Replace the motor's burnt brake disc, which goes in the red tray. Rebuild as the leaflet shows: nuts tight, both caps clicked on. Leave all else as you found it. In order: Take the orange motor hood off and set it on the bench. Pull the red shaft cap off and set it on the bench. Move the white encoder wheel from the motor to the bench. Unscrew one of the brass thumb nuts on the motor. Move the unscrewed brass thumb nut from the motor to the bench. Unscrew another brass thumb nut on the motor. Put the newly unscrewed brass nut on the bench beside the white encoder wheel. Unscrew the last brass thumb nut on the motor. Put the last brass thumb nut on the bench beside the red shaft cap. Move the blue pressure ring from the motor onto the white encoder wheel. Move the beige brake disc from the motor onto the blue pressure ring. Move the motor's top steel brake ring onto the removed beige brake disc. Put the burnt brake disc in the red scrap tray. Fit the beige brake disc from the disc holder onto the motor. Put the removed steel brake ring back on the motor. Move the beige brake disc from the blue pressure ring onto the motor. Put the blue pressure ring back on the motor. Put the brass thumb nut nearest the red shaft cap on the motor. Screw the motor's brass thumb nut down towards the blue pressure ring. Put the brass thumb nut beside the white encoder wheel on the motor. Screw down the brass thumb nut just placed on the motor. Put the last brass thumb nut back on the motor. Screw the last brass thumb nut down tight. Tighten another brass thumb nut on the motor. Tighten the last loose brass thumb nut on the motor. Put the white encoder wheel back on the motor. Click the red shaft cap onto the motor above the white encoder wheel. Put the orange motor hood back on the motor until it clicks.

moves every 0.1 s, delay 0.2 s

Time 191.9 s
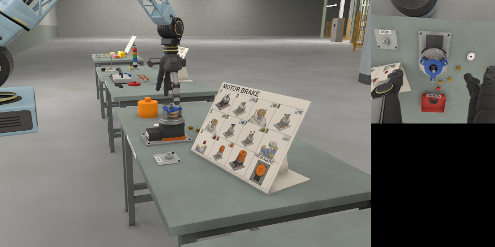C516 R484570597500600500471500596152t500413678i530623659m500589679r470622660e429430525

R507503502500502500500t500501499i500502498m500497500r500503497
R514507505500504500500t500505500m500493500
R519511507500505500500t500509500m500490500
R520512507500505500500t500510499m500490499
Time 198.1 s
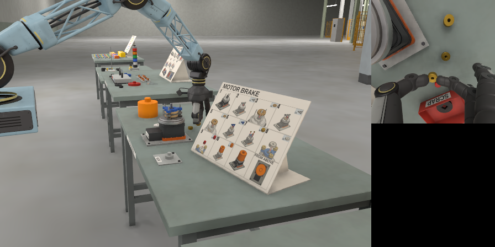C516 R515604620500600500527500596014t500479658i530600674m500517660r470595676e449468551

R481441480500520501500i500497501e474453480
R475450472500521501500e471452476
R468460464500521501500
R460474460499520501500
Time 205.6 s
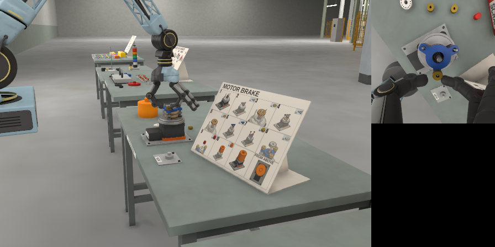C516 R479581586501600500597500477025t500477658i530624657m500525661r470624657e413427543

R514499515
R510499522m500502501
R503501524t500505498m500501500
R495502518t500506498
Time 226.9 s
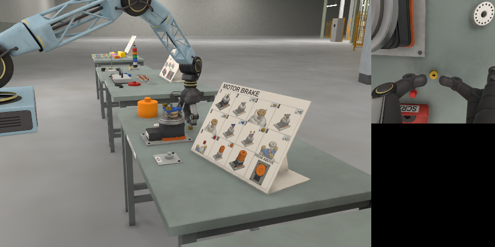C516 R506611630500600500471500596025t500475658i530625657m500523660r470622659e451474553

R502515502
R502511501
hold
hold
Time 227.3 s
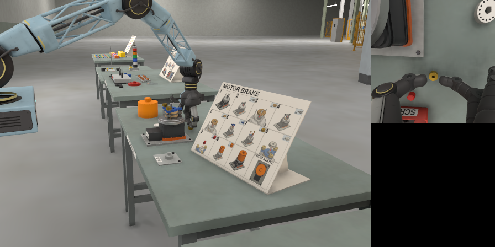C516 R506614630500600499472500596025t500475658i530625657m500523660r470622659e452477554

hold
Rt500504500m500497500r500503497
R500501500t500506500m500495500
Rm500495500
Rt500504500m500495500r500503497
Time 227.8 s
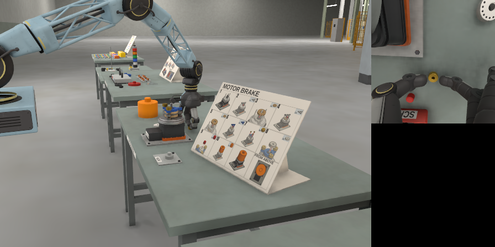C516 R507615630500600500472500596024t500475658i530625657m500523660r470622659e452478555

Rt500498500m500499500
Rt500500499i500498502m500496498r500502498
Rt500501498i500494505m500495497r500499500
Rt500503499i500493506m500495498r500498501
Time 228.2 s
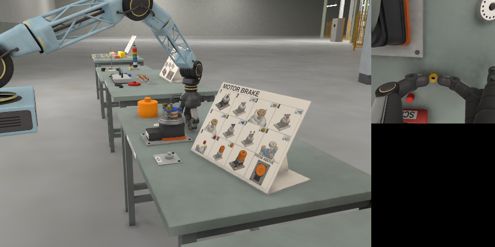C516 R507616630500600500472500596016t500479658i530625657m500519661r470621660e452478555

Rr500499501
Ri500494504r500501499
Ri500495503r500502498
R500498500i500495503
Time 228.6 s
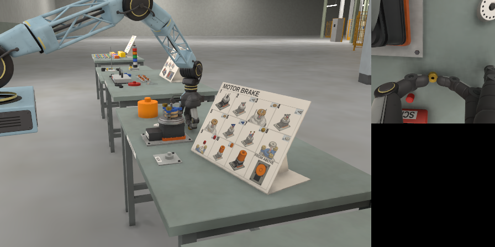C516 R507616630500600500472500596015t500479658i530618662m500518660r470615665e452478555

R500489500i500496503r500497502
R500481500t500503498m500495498r500495504
R500483500t500504498i500496503m500494498r500494504
Ri500495503m500493497r500495504
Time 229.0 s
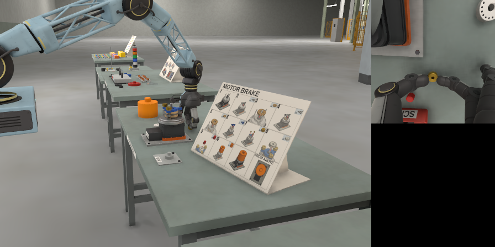C516 R507614630500600500472500596015t500479658i530612666m500518660r470616664e452477554

Rt500505498i500494503r500496503
Rt500506497i500494504m500492496r500495503
R500496500500499500500i500494504m500491496r500498501
R499484498500493500500t500507497i500493504m500490495r500497502
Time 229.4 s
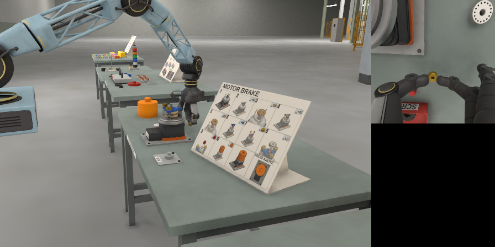C516 R507610630500600500472500596015t500479658i530607670m500517660r470610668e451474554

R497468495500486500500r500495503
R494450485500475500500
R490441475500465500500i500496502r500497502
R484441464500460501500r500497501
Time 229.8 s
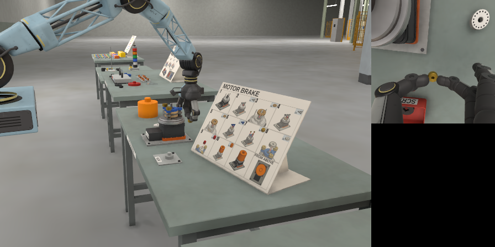C516 R506604630500600500462500593015t500479658i530599674m500518660r470606671e451470551

R480448456500459501500
R479460452499464501500
R481471452499472501500i500498500r500496502
R486488463499483501500
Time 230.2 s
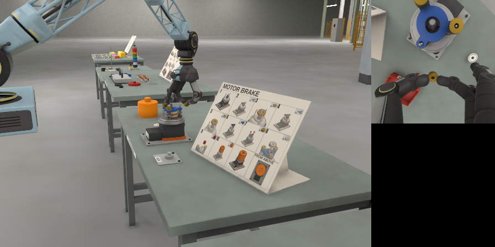C516 R500581617501600500421500561015t500480658i530596676m500518660r470601674e447451533

R492501476r500495502
R496506489
hold
hold
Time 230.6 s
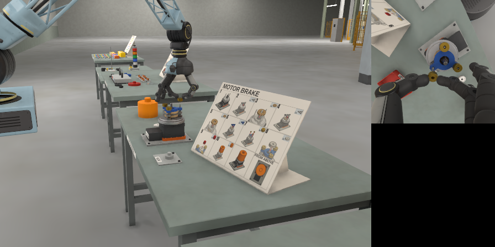C516 R494574602501600500407501537015t500479658i530594676m500518660r470597676e443441520

hold
R500506501
R501511501
R501513500
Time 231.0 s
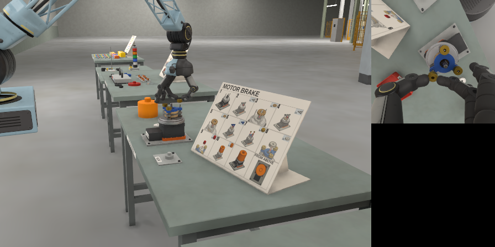C516 R494575601500600500407500537015t500479658i530594676m500518660r470595676e443441519

R501511500500503500500
R500506499500517500500
R500502500500532500500
R500501500500540500500
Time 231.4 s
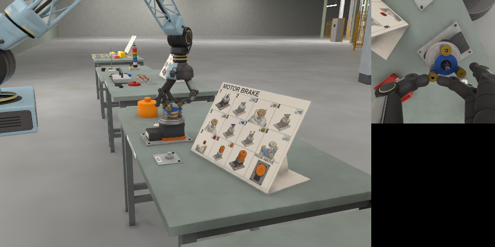C516 R494580601500600499408500538014t500480658i530594676m500518660r470595676e445443521

R501501500500542500500
R501501500500542500500
R501501500500539500500
R501500500500525500500
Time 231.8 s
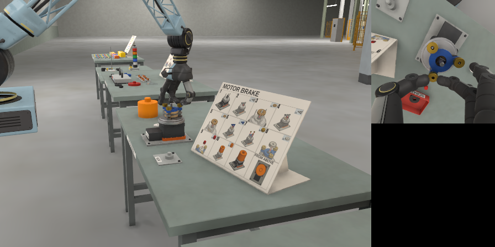C516 R494580601500600500438500579015t500480658i530594676m500518660r470595676e441441526

R500500500500510500500
hold
hold
R501501500t500505497m500492496
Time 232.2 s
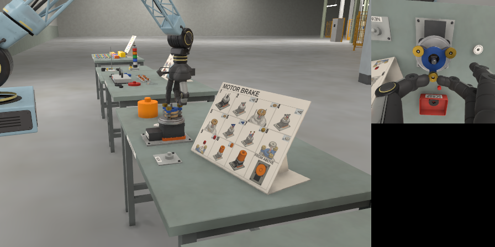C516 R494580601499600500471500596015t500480658i530594676m500518660r470595676e437439530

R501502500t500502499m500497499
Rt500499500m500501500
hold
Rt500499500
Rt500498500m500502500
Rt500496500i500502499m500504500r500502499
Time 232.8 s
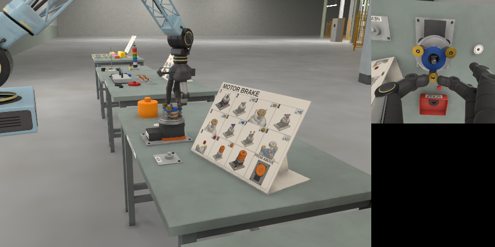C516 R494580601499600500471500596016t500479658i530594676m500519660r470595676e438439530

R501501500
R509502503t500498500i500507497r500507497
R515503506i500514492r500515492
R507502509i500522487m500499500r500517490
R491500510i500519488m500499500r500516489
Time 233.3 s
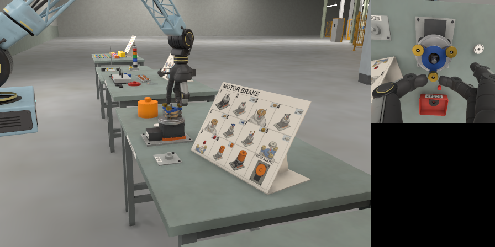C516 R495581601499600500471500596023t500476658i530597675m500522660r470597675e438440530

R479498504i500511492r500515489
R476499496i500508494r500511492
R478500490t500505498
R487500486t500507498
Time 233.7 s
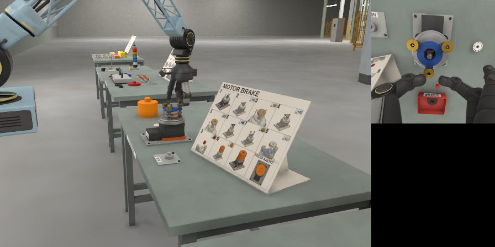C516 R494581603499600499471500596027t500471659i530618662m500522660r470620661e437440531

R501501485
R513500486t500502499i500500499
R520500494t500499500i500501499r500501499
R523501503
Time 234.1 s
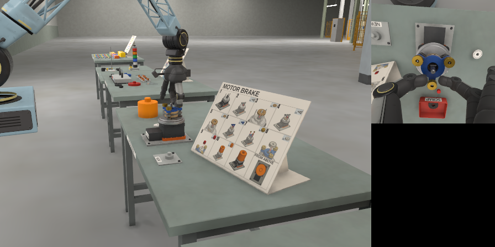C516 R490581599500600500471500596021t500477658i530624658m500521660r470624658e435437529

R521503510
R513503513m500493498
R499500515m500494498
R487498514m500498499
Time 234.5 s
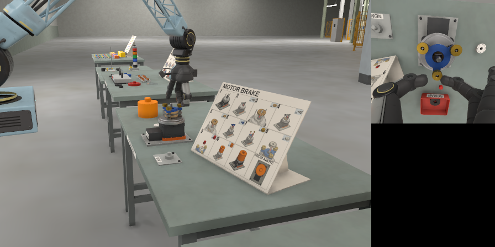C516 R497581599499600500471500596025t500476658i530625657m500525661r470624657e439441529

R479498506m500501500
R476500496
R478501490t500505499
R486501488t500506498
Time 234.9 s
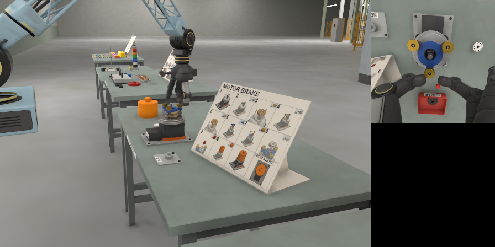C516 R494581603499600499471500596026t500472659i530625657m500521660r470625657e437440531

R501500486
R513499487t500501499
R521499494
R523500504t500499500
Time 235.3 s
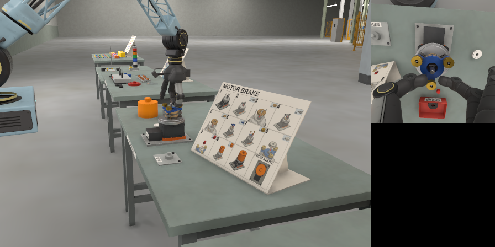C516 R489581599500600500471500596021t500477658i530625657m500522660r470625657e435437529

R521502510m500495499
R513502513m500494499
R499500515
R487499513t500500501m500499500
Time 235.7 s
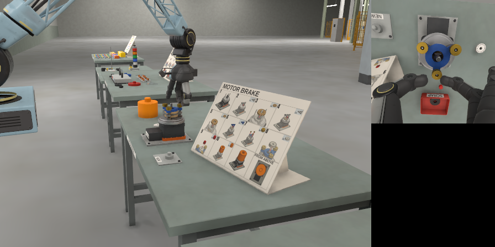C516 R498581600499600500471500596023t500476657i530625657m500523660r470625657e440442530

R479499505e492492501
R476500497e491489496
R477501491t500504499e491488493
R485502487t500505498e493490491
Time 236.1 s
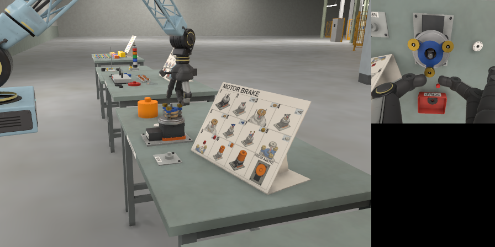C516 R496580603500600499471500596025t500473659i530625657m500521660r470625657e438441531

R500501485t500505498
R513500485t500502499
R521501493
R523501503
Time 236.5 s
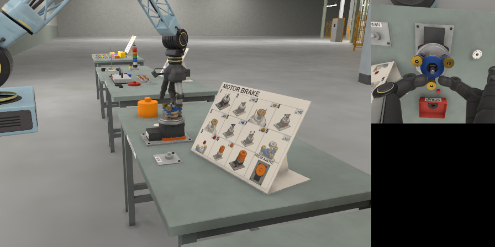C516 R490581598500600500471500596021t500477658i530625657m500521660r470625657e436437528

R522501510t500499500
R514501513m500493498
R499501515
R487500515m500499499
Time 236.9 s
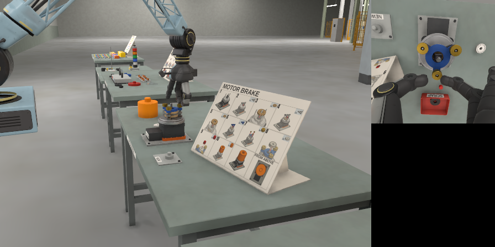C516 R497581599499600500471500596024t500477657i530625657m500525661r470625657e439441528

R479500506
R476500497m500501500
R477501490t500505499
R486502488t500506499
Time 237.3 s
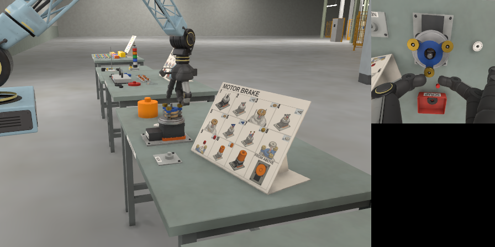C516 R496581603500600499471500596025t500472659i530625657m500521660r470625657e439441531

R501502486
R513500486t500502500
R521499493t500499500
R524500502t500499500m500499500
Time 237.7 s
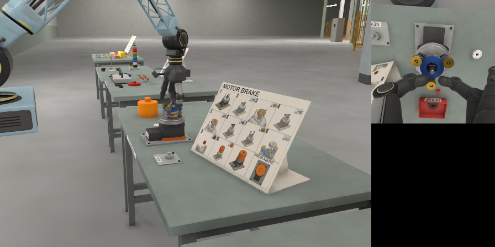C516 R490581599500600500471500596021t500477658i530625657m500521660r470625657e436437529

R522501510m500495499
R513502513m500493499
R498500516
R486499514m500499499
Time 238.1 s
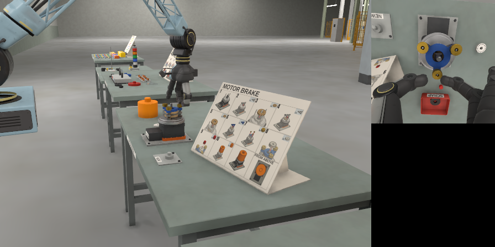C516 R498581599499600500471500596025t500476658i530625657m500525661r470625657e440441529

R479499505m500501500
R476500496
R477501490t500505498
R486501487
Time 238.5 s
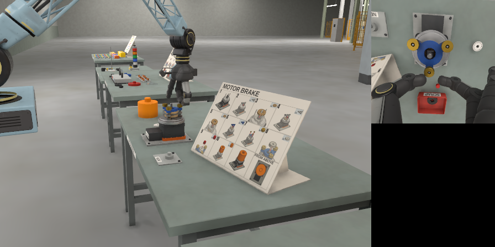C516 R496581603500600499471500596025t500472659i530625657m500521660r470625657e439441531

R501501485t500505498
R514500486t500501500
R521501494
R524501502
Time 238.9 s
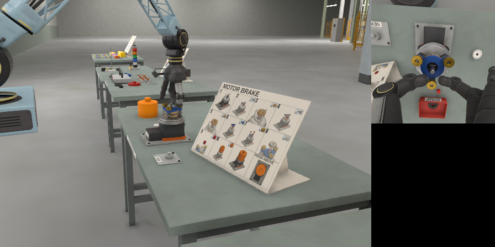C516 R490581599500600500471500596022t500476657i530625657m500521660r470625657e436437529

R520502509m500494498
R513502513m500493498
R498501516
R487499514m500499500
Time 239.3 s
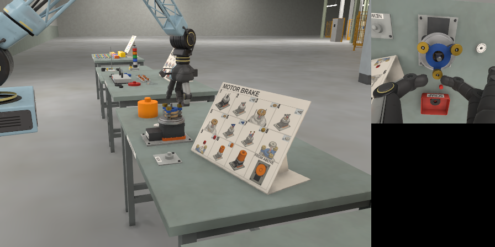C516 R497581599499600500471500596025t500477658i530625657m500525661r470625657e439441529

R478499506500500499500
R476500497m500501501
R477501491
R485501489t500506498m500501500
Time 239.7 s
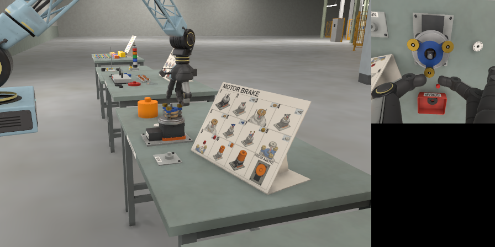C516 R496581603500600499471501596025t500472659i530625657m500521660r470625657e438441532

R503500493
R516499499t500502500
R516501503
Rt500499500
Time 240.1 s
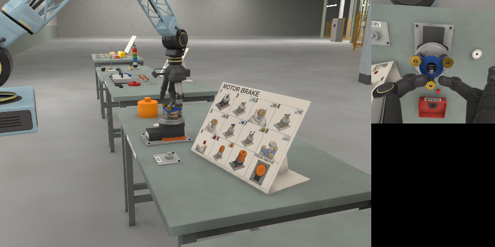C516 R490581600500600500471500596021t500476658i530625657m500521660r470625657e435438530

R500499500
hold
R501500500
R509500502
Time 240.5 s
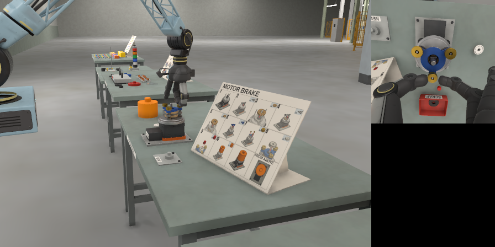C516 R494581601500600500471500596022t500476658i530625657m500522660r470625657e438440530

R516500505
R508500508
R493500509
R481498504
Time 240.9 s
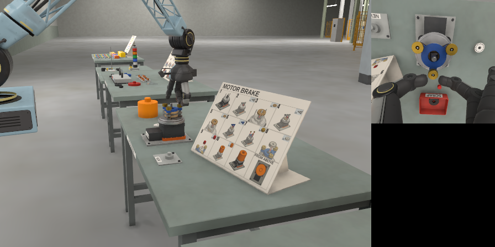C516 R498581602500600500471500596022t500476658i530625657m500522660r470625657e440442531

R477499496
R479500490t500505498
R487501486
R501500484t500505499
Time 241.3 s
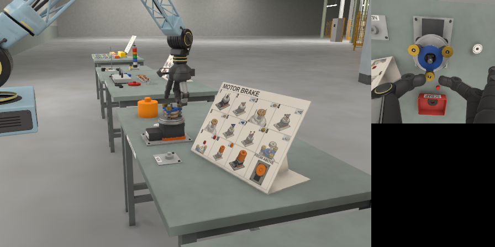C516 R492581602500600500471500596026t500472659i530625657m500522660r470625657e436438531

R512500486t500501500
R520501494
R525502503
R523503510m500494499
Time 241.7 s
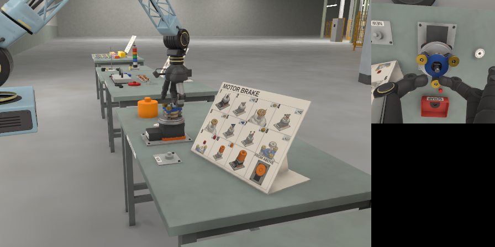C516 R491581597500600500471500596023t500477658i530625657m500523660r470625657e436437528

R513502513m500492499
R498501516
R487500514m500499499
R480500506m500501500
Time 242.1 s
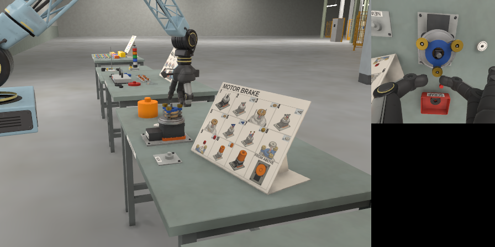C516 R499581600499600500471500596022t500477658i530625657m500522661r470625657e440442530

R476499497
R477500490
R485501488t500505498
R503501493
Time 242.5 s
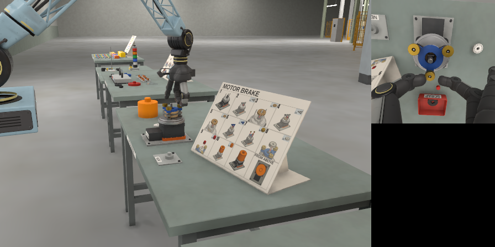C516 R493581602500600499471501596025t500473659i530625657m500521660r470625657e437440531

R516499500500498500500t500501500
R515499503500484501500
R507499501500468501500
R501498499500460500500
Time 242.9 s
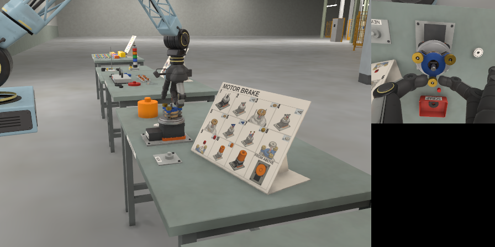C516 R492581600500600500470500595021t500477657i530625657m500521660r470625657e436438530

R500499500500458499500
R499499501500458500500
R500499500500461500500e514508483
R500499499501475500500
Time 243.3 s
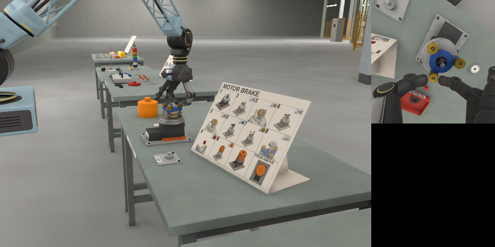C516 R494581601500600499427500568021t500477658i530625657m500521660r470625657e442441525

R500500500
hold
hold
Rt500501500m500498500
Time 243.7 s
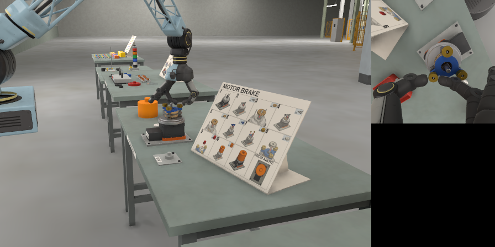C516 R494580600500600500407500536021t500477658i530625657m500521660r470625657e445443520

Rt500505500m500495500
hold
Rm500495500
Rt500501500m500500499
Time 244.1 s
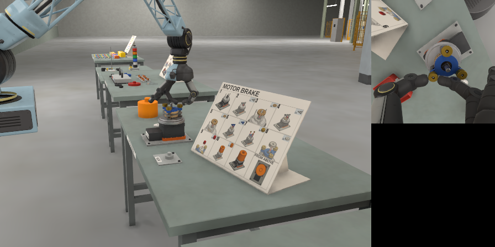C516 R494580601500600500407500537016t500479658i530625657m500519660r470625657e445443520

Rt500506496i500497503m500488493r500498502
Rt500513491i500493506m500477485r500494505
Rt500518488i500493506m500468478r500493506
Ri500492506r500492506
Rt500519488i500492506r500492506
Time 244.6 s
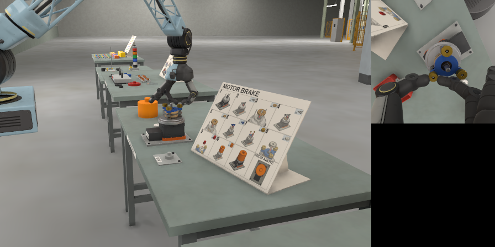C516 R494580601500600500407500537015t500480658i530622659m500518660r470623659e445443520

Ri500492506m500468478r500492506
Ri500492505r500492505
Ri500492505r500492505
Ri500492505r500492505
